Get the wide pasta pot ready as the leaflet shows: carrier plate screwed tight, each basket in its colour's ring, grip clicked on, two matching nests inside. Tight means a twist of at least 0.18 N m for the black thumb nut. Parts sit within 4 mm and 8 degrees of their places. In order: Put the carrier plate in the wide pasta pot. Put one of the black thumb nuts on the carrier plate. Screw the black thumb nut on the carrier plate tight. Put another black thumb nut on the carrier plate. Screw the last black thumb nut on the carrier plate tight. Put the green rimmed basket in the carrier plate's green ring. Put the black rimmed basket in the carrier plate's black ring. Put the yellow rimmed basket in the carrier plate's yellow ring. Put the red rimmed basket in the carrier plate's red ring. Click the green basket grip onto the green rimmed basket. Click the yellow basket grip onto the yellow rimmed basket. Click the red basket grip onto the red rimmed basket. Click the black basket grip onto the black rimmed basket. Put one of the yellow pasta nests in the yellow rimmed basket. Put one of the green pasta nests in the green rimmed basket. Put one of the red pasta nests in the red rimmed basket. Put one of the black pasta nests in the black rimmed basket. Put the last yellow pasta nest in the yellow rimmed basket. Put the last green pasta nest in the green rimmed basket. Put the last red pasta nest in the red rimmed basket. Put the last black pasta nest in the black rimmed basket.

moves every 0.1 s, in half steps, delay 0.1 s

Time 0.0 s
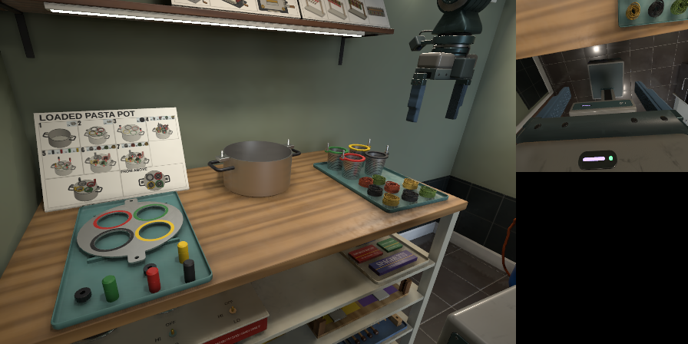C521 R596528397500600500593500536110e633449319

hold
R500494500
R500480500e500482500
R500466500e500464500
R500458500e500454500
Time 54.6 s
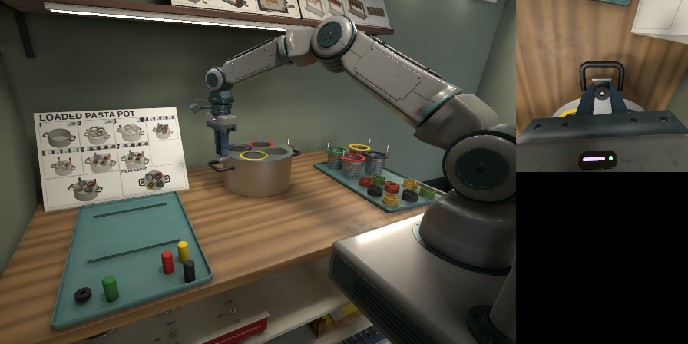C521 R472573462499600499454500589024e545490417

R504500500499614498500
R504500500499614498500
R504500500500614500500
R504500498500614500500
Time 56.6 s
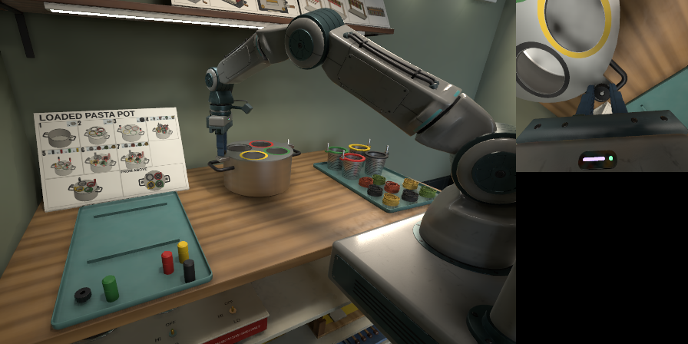C521 R472573462501600500483500402024e529489399

hold
hold
R499500498500498500514
hold
R500500500500500500500
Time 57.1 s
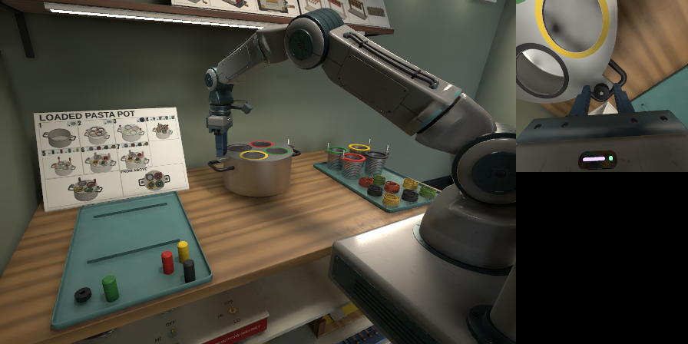C521 R472573462501600500483500401038e529489399

R504500503
R504500503500492500500
R501500502500454500500
R500500500500412500500
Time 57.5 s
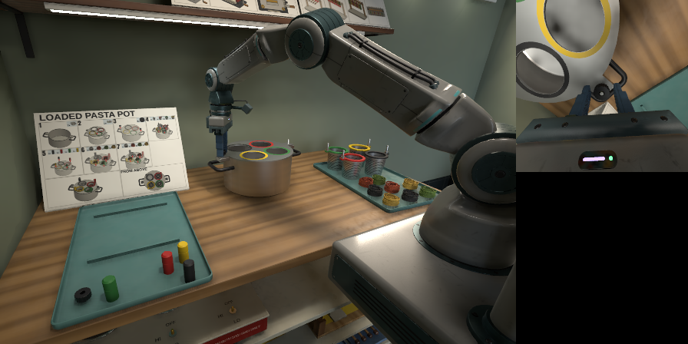C521 R472573462501600500495500400038e529489400

R500500500500392500500
R500500500500386500500
R500500500500386500500
R500498500500386500500
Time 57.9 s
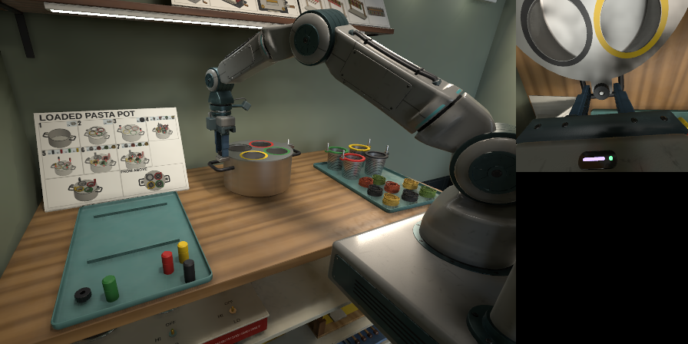C521 R472573462500600501568501427038e533488403

R503498501500386500500
R502498499500386500500
R500500500499386498500
R500500500499386498500
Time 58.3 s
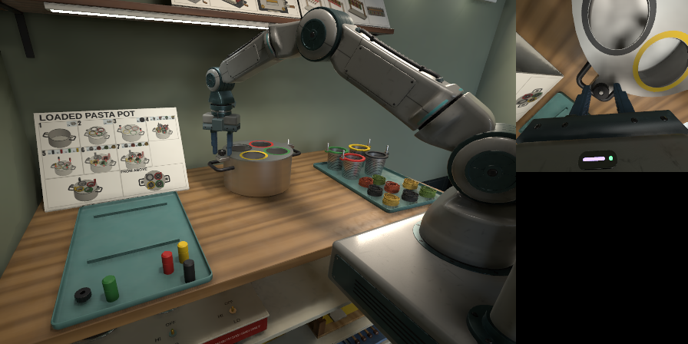C521 R472573462500600501600500500038e536487407

R500500500498386501500
R500498500498386501500
R500500500500386500500
R499502498500386500500
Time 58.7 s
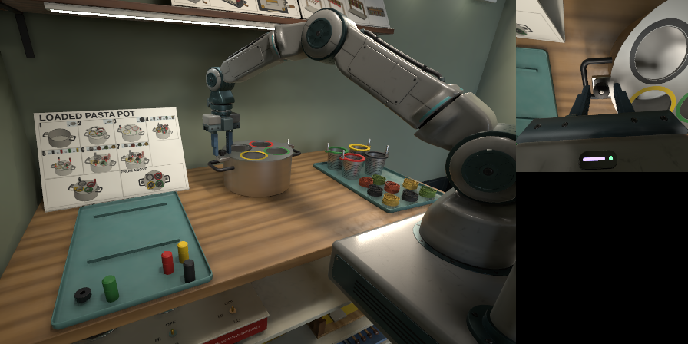C521 R472573462499600500568500573038e539488411

R499500498500386500500
R503500501500386500500
R500500500500386500500
R500500500500386500500e518510524
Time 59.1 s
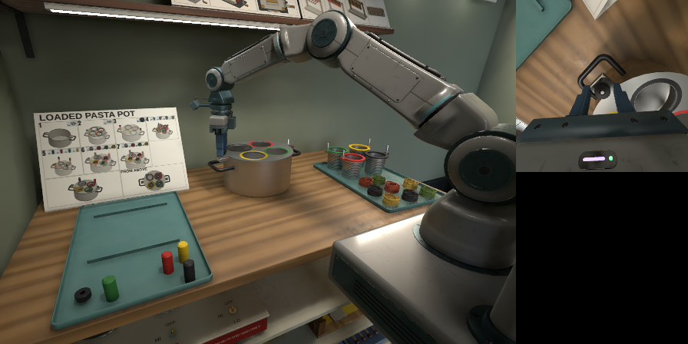C521 R472573462500600500493500600038e542489415

R500500500500386500500
R503500501500386500500
R500500500500386500500
R500500500500388500500
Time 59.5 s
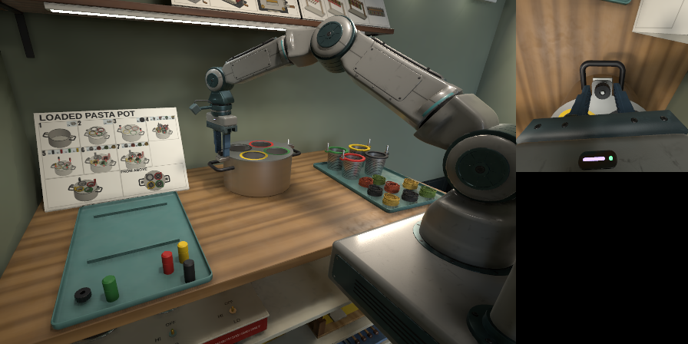C521 R472573462500600499422501563038e546491419

R500500500500388500500
R500498500500386500500
R501500502500386500500
R501500502500394500500
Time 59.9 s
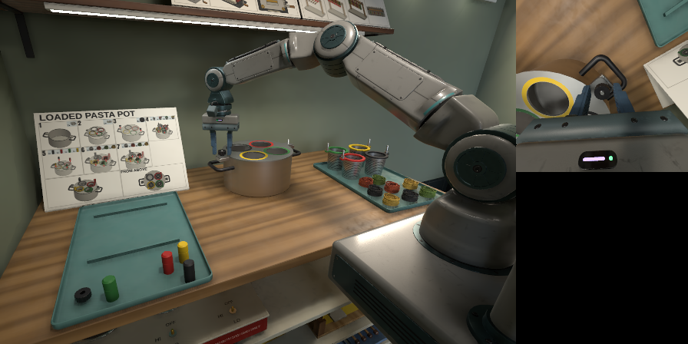C521 R472573462501600500401501486038e548493422

R501500502498432501500
R500498500498472501500
R500500500
R499500498
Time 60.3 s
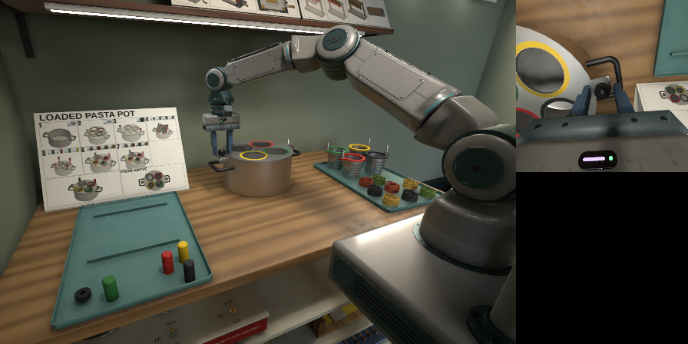C521 R472573462501600499410500457038e549494424

hold
hold
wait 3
R499500498500500500494
hold
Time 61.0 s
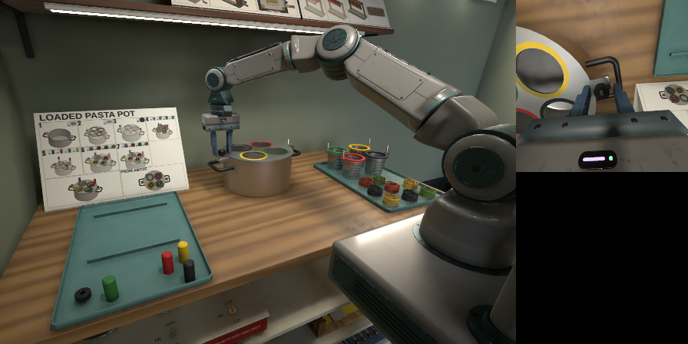C521 R472573462501600499410500457038e549494423

hold
R503500501500500500494
hold
R500500500500500500494
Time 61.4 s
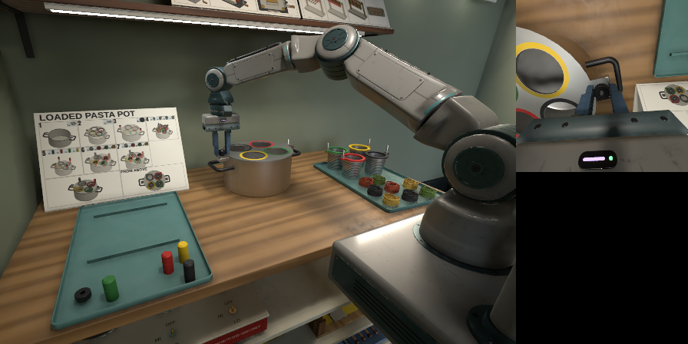C521 R472573462501600499410500457026e549494424

hold
R500500500500500500494
R500500500500524500500
R500500500502568499500
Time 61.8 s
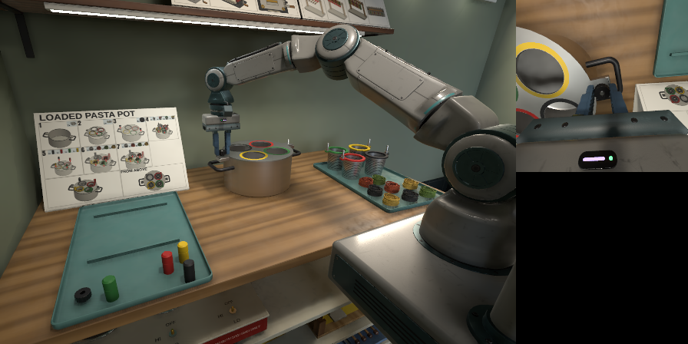C521 R472573462501600499407500462025e549494423

R500500500502602499500
R500500500500614500500
R500500500500614500500
R503500501500614500500
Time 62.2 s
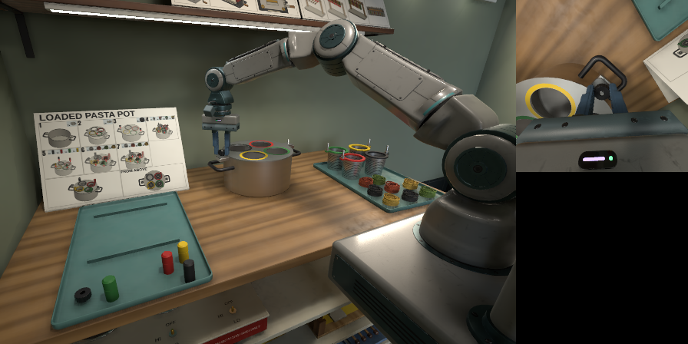C521 R472573462500600499407500537025e546492420

R503500501500614500500
R503500501500616500500
R503500501499616498500
R504500500499614498500e489494486
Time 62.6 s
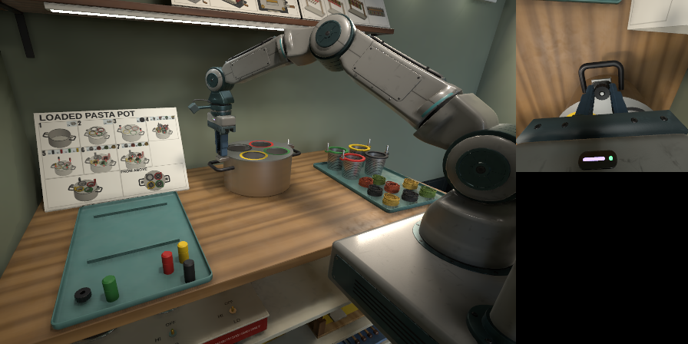C521 R472573462499600499464500593025e543489416

R504500498499614498500
R504500498499614498500
R504500498499614498500
R504500498499614498500
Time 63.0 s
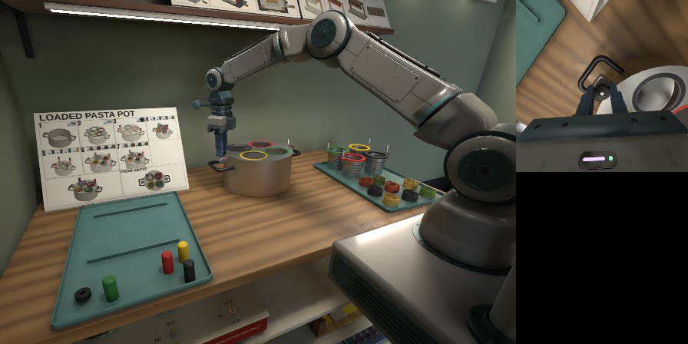C521 R472573462499600500544500590025e541488413

R504500498499616498500
R504500498499616498500
R503500496499614498500
R503500496500614500500
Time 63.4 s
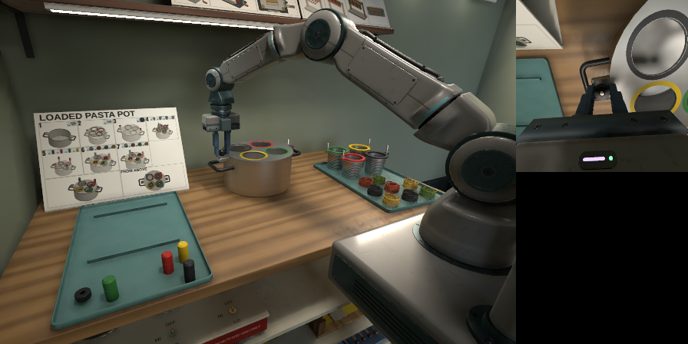C521 R472573463499600501596500528025e537488409

R502500495500614500500
R502500495500614500500
R500500496498614501500
R500500496498616501500
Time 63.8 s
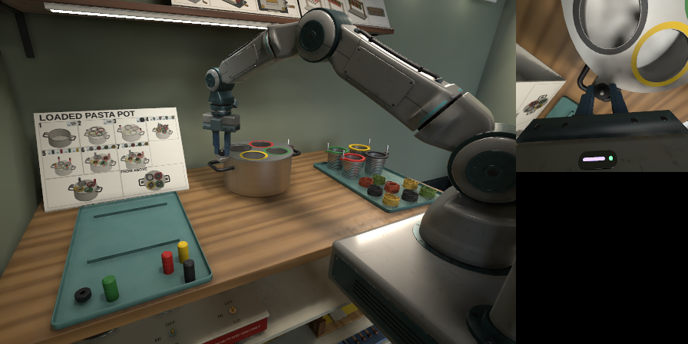C521 R472573462500600501587501450026e534487405

R501500497500616500500
R503500501499616498500
R504500498499590498504
R504500500500548500504
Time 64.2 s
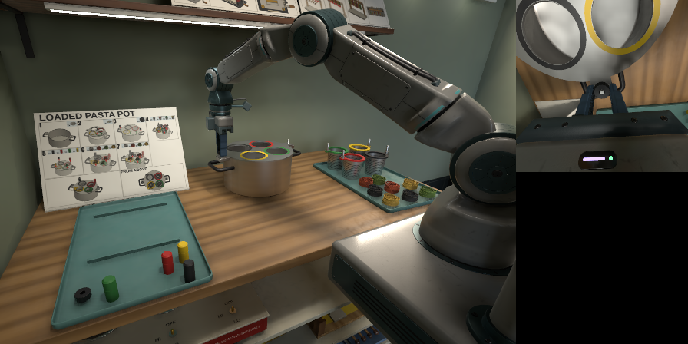C521 R472573462501600500528500404026e530489401

hold
hold
hold
hold
R504500498499532498500
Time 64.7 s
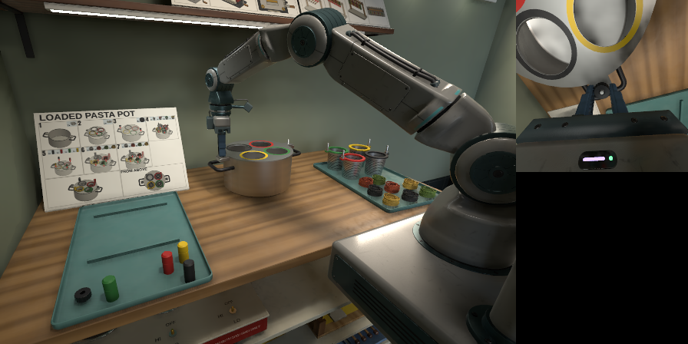C521 R472573462500600501522501402025e530488401

R504500498499558498500
R501500497500546500500
hold
hold
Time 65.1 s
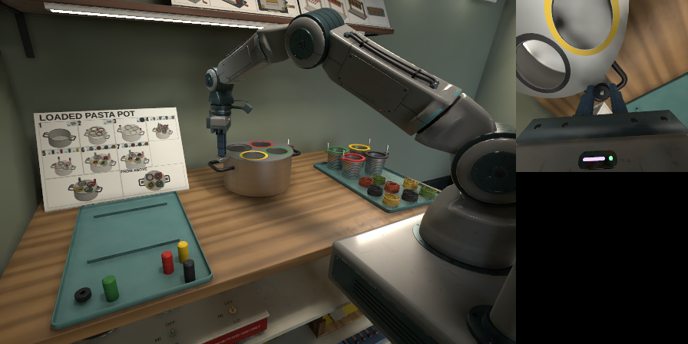C521 R472573462500600500493500400024e529489399

hold
R499500498500530500500
R499500498500556500504
R499500498500546500500
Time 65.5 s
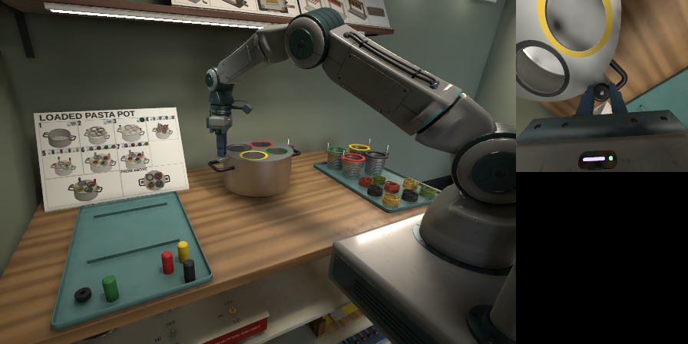C521 R472573462500600501475501403024e528489399

hold
hold
hold
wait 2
R503500496499502498516
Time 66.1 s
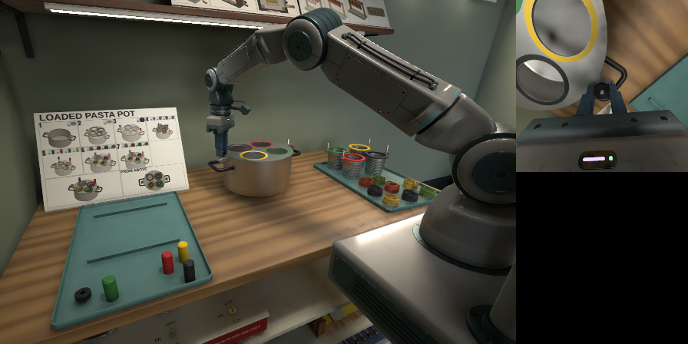C521 R472573462500600501467501406024e528489398

hold
R502500499500500500500
hold
R502500504500478500500
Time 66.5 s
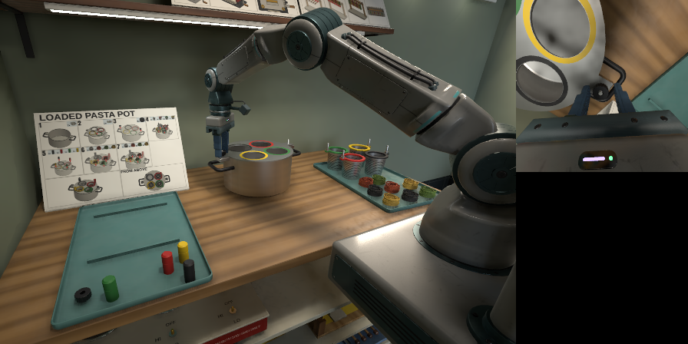C521 R472573462501600500467501406040e528489398

R501500502500442500500
R501500502500412500500
R500498500500402500500
R500500500500400500500
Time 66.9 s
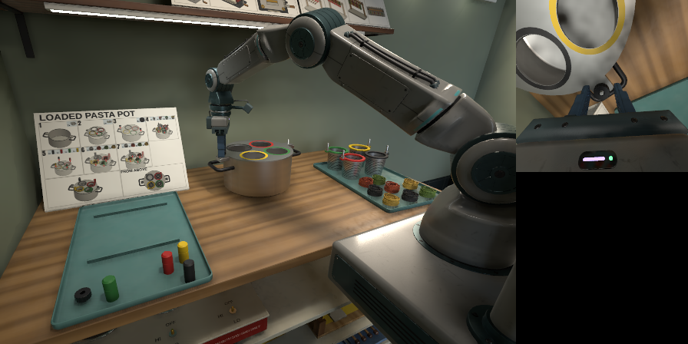C521 R472573462501600501520501402040e530488400

R500500500500400500500
R502500499500400500500
R500498500498400501500
R500498500499400498500
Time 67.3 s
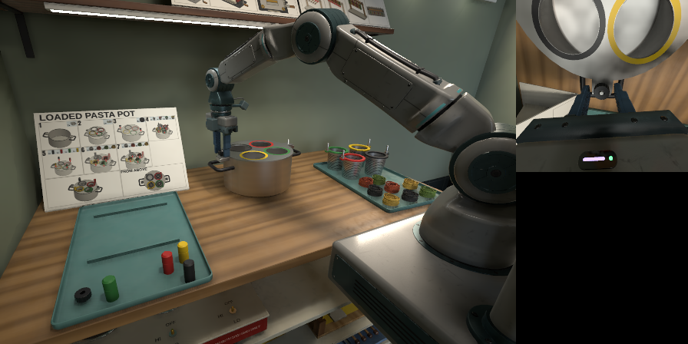C521 R472573462500600501579501439040e533487404

R500500500500402500500
R500500500500422500500e518498518
R499498498500460500500
hold
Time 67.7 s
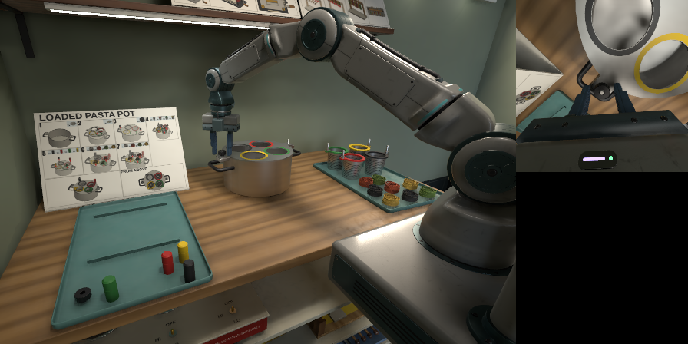C521 R472573462500600501599500488040e536487407

hold
hold
R502480499
R498460492500498500500
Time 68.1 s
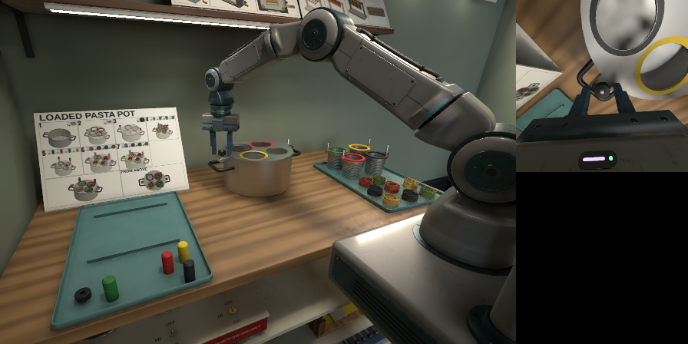C521 R472572462500600501599500488040e536487407

R485450460500494500500
R472458425500488500503
R461474401502478499500
R461488397504470500495
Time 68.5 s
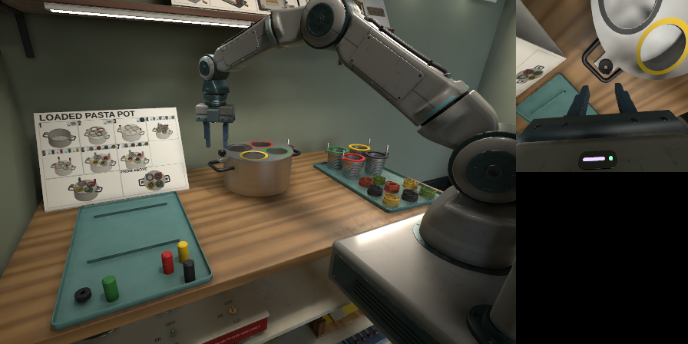C521 R467563449500600501600500497043e536479399

R464500402504464500500
R466504407504462500500
R468508411503460501500
R467510414503460501500
